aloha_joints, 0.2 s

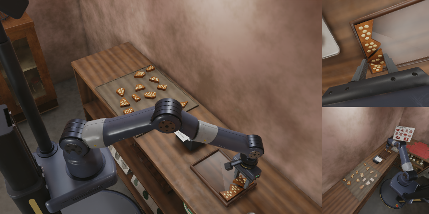R joints 34 72 36 0 72 141, 597 -362 57, 0 0 -100, -9 100 0, 46. Torso joints 497. Base. Camera -22 -787 1130, 35 63 -69, 87 -49 0
[0.591, 1.252, 0.636, -0.004, 1.253, 2.460, 0.42, 0.497, 0.000, 0.000, 0.000]

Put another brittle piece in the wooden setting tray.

[0.593, 1.257, 0.632, -0.004, 1.252, 2.459, 0.38, 0.497, 0.000, 0.000, 0.000]
